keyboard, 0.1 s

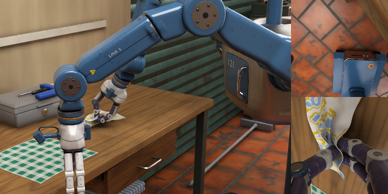R -151 531 1509, -47 86 20, 80 51 -33, 0, tips 0 -8 146, 12 3 148, -12 5 147. L -160 497 964, 0 100 0, -22 0 98, 126, tips 0 75 145, 12 -74 147, -12 -74 147. Camera 567, 0 29 96, 100 -1 0

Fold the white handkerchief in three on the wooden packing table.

R> d6 s2 k1 l1
